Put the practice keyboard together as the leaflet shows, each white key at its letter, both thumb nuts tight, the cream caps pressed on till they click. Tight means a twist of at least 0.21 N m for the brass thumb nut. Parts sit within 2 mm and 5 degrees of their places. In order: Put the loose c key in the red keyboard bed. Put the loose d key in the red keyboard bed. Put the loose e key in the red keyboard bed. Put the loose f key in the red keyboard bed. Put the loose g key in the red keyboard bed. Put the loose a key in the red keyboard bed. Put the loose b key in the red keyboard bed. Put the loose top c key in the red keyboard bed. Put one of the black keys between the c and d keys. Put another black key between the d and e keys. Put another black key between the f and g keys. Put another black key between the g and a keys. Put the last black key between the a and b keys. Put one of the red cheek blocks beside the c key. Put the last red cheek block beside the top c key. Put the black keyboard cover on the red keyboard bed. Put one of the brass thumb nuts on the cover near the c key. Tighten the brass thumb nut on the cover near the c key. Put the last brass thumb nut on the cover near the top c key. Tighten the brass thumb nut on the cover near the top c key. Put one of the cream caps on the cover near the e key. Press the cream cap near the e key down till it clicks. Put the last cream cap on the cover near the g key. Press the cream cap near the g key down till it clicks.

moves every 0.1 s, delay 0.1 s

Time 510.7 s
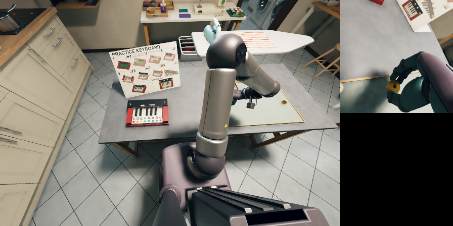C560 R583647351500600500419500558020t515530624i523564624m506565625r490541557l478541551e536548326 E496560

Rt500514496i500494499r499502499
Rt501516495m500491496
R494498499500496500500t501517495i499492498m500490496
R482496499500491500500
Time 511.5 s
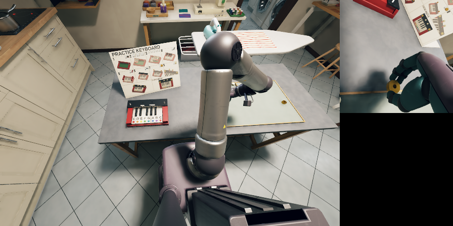C560 R568644352500600500406500534019t515530624i524564625m506565625r490542556l478541551e527544321 E496560

R418486500500458501500t501516495i499494498e464484469
R418487500500457501500t501518495i498493498m499489496e466487470
R417488500500457501500t502519494i498492498e469491472
R417490500500457501500e471494476
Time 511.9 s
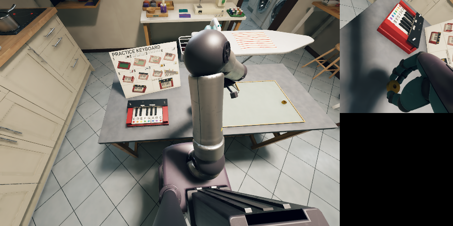C560 R545641353500600500400500492019t515531624i523564625m506565625r490542556l478541551e518540313 E496560

R417491500500457501500e473497481
R417493500499457501500t501517494e473501486
R417495500500457501500e472505491
R417497500500457501500t501516495i499493498m500490496e470509495
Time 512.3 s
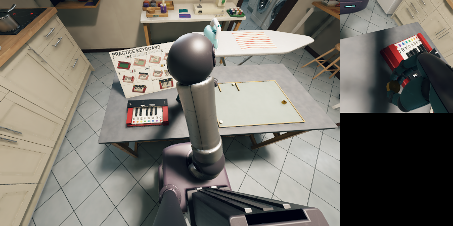C560 R517638354500600500416500445019t515531624i523564625m506565625r490542556l478541551e509538306 E496560

R417498500500457501500e469512498
R417498500500457501500t501515496i499494498e467516501
R417498500500457501500e468519505
R417498500500456501500e477519511
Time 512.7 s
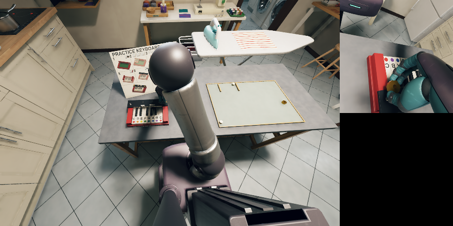C560 R490637354500600499452499412019t515530624i523563625m506565625r490542556l478541551e499542305 E496560

R417498500500456501500m500491496e482521518
R417498500500457501500e486525525
R418498500500458501500e481532528
R418497500500458501500e474541528
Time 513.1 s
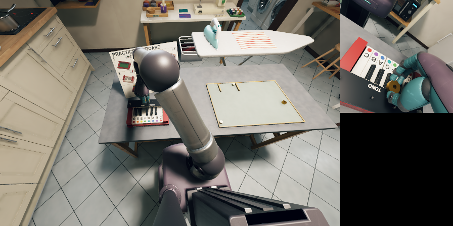C560 R458637355500600499507499400019t515530624i523563625m506565625r490542556l478541551e491551312 E496560

R427497501500462502500e468546522
R441498501500469502500
R461499500501480501500
R479499499501489501500
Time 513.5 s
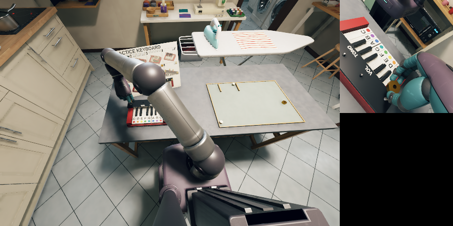C560 R437637356500600498544499410019t515530624i523563625m506565625r490542556l478541551e481565318 E496560

hold
hold
hold
hold
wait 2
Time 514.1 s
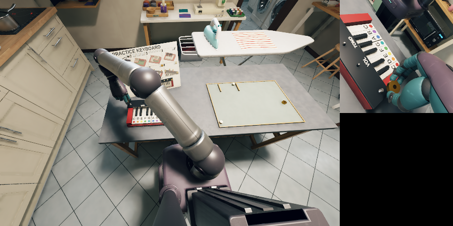C560 R435637356499600499547499412019t515530624i523563625m506565625r490542556l478541551e479567318 E496560

R502499499
R503499499
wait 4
R501504500
R502510501
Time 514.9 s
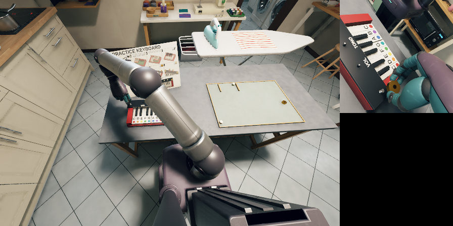C560 R435637356499600499547499412019t515530624i523563625m506565625r490542556l478541551e480566318 E496560

R502515502
R503515502
R502513502
R502510501
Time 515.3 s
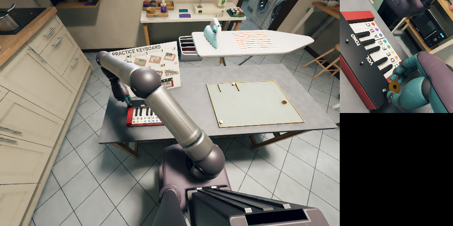C560 R436641357499600499547499412019t515530624i523563625m506565625r490542556l478541551e479568319 E496560

R501507500
R501506499
R501505499
R501505499
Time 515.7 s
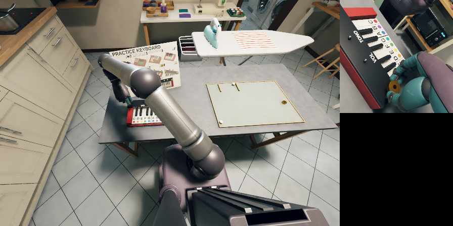C560 R436644357499600499547499412019t515530624i523563625m506565625r490542556l478541551e479569320 E496560

R501503499
hold
R501500499
Rt500515495i500495498m500491497
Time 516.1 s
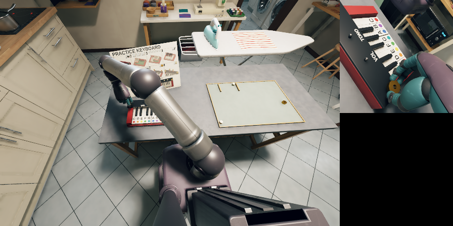C560 R436645357499600499547499412019t515530624i523564625m506565625r490542556l478541551e479570320 E496560

hold
hold
R501499499500509500500
R501499498500519500500t500517494i499493498m500489496
R501499498500533500500t500518494
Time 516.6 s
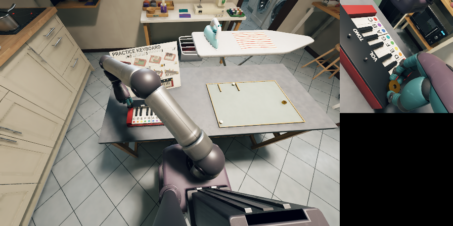C560 R436646357499600499543499410019t515531624i524564625m506565625r490542556l478541551e479570320 E496560

R501499497500544500500t501518494e517482502
R501499497499551500500
R501499496499554500500
R500499496499555500500
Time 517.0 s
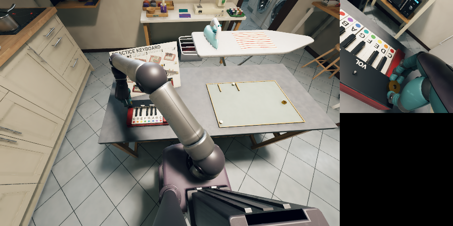C560 R436646357499600499496499400019t514530624i524563624m507565625r490542556l478541551e484564321 E496560

R500499496499555500500e521468484
R499499496499555500500
R499499496500555500500t502518494i499496499m499491496
R498499496500555499500
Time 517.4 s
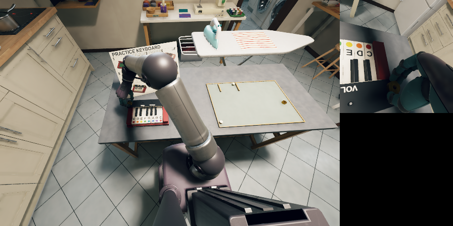C560 R436646356499600499432499427019t514529624i524562624m506564625r490542556l478541551e493551314 E496560

R498499496500555499500
R498499497500555500500e511473465
R498499497500555500500
R497499497500555500500t503521493
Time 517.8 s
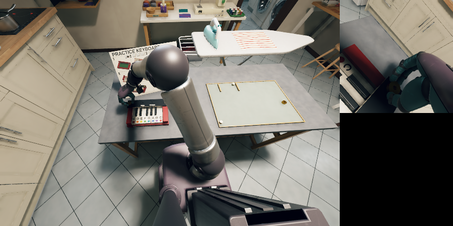C560 R435646356500600499402500481019t514528624i523561624m506563624r490542556l478541551e497542304 E496560

R497499497500555500500
R497500498500554500500
R497500498500554499500e488492456
R497500498500551499500
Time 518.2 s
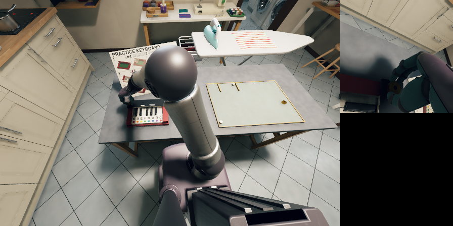C560 R434646356499600498409500542018t514529624i523561624m506564624r490542556l478541551e497537292 E496560

R497501498501548499500
R497501499501545499500
R497501499501544499500e436537422
R497500500501545499500
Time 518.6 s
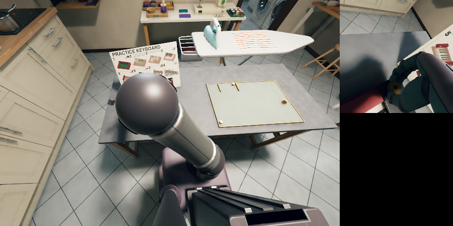C559 R434646356499600497444502583018t514530624i523561624m506564624r490542556l478541551e483541273 E496560

R497500500501548498500t505521494i499496499m500490497
R497499501501552498500
R498499501501554498500t504521493
R498499501501555498500
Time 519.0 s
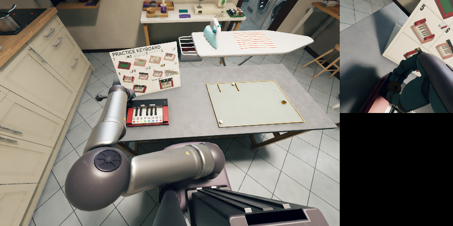C559 R434646357498600497490502599018t515530624i523561624m506564624r490542556l478541551e466559254 E496560

R499500501501555498500t504520494
R499500502500555498500e471564512
R500500502500555498500t504519494i500497499
R500500502499555498500t504517494m500490496
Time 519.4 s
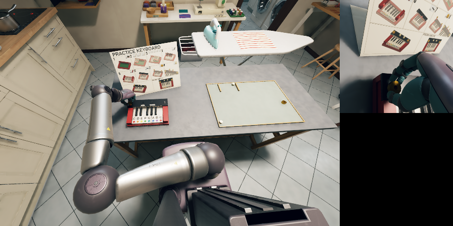C559 R434646357498600499557502582018t514530624i523562625m506565625r490542556l478541551e452588250 E496560

R500500501499555498500t504516495m500491497
R501500501499555498500i499497499e489522554
R501500501499555499500m500489496
R502501501499555499500t504516495i499496499e498505564
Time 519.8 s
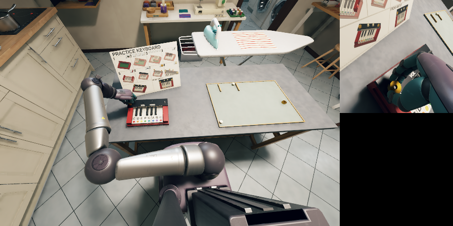C559 R435646358499600499591501541018t515531624i523563625m506566625r490542556l478541551e448594261 E496560

R502501500498555499500e506489566
R502500500498553499500i499495499m500488496e513478565
R502500500498546499500t503516494e517474558
R502500500499535499500t502517494i499494498m499488495e519471548
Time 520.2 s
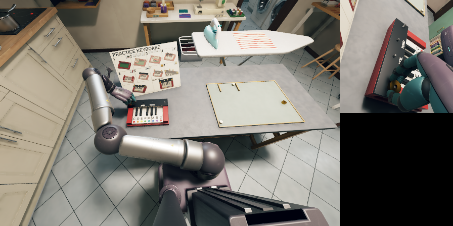C559 R435646358499600499597501474018t516532624i523563625m507566625r490542556l478541551e451590286 E496560

R501499500499521500500
R501499499500510500500
R500499499
Rt502518494i499493498m500487495
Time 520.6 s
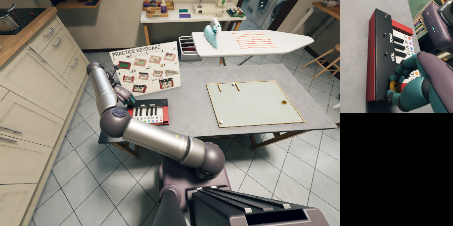C560 R435646358499600499590500456018t516532623i523563625m506566625r490542556l478541551e455585293 E496560

hold
Rt501517494
R500500498t501508498i500497499m500494498
R500500496500498500500t500499500i500501500m499500500
R499500495500484500500t500498500i500503500m500502500
R500500495500462500500t500496500i500504500m500504500
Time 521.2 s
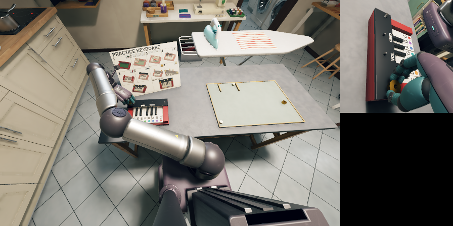C560 R435646357499600499591501459021t517530624i523565625m505567625r490542556l478541551e455584291 E496560

R500500496500443500500t499490500i500509500m501509500r500499502l500499501
R501498497501432500500t499489500i500509500r500499504l500499503
R502498499501429500500t499492500i500506500m500503500r501497505l501497504
R502498499501428500500t499497500r500499506l501499505
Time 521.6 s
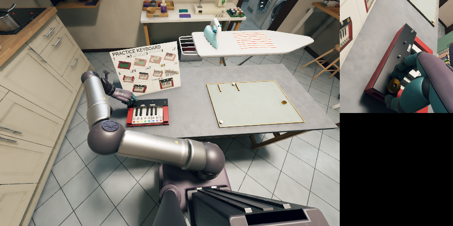C559 R435646357498600499597502525040t516519624i523575625m506575625r490541560l478540554e455576273 E496560

R502498499501428500500m500499500
R501499499502427500500r500501503l500500503
R501499499502427500500r500500502
R500499498502428500500r500500502l500500502
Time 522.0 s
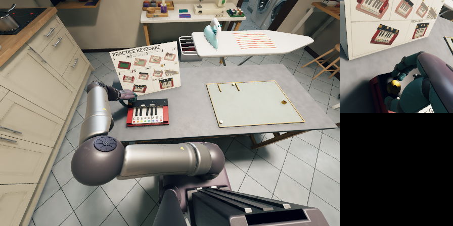C559 R435646357498600498549503587041t515519624i523575625m506574625r490541564l478539558e464561260 E496560

R500499498502432500500
R500499498502437500500r500500501
R500499499502442501500
R500498499502450501500
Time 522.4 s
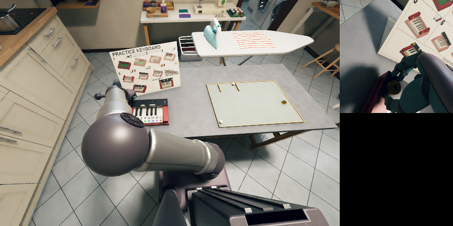C559 R435647357500600497487503599041t515519624i523575625m506574625r490540566l478539559e476547265 E496560

R500497499502456501500e551474555
R500496499502461501500
R500497499501463501500e547489553
R500497500501464501500
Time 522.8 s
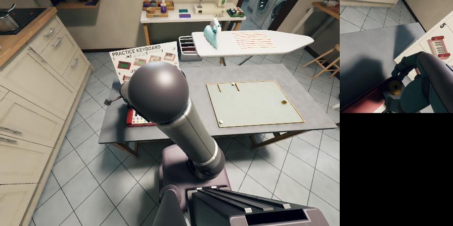C559 R435647357500600498442501581041t515519624i523575625m506574625r490540566l478539559e493537283 E496560

R500496500501464501500e544500553
R500496500501464501500e540504549
R500496499501463502500e536508546
R500498499500454502500e535516552
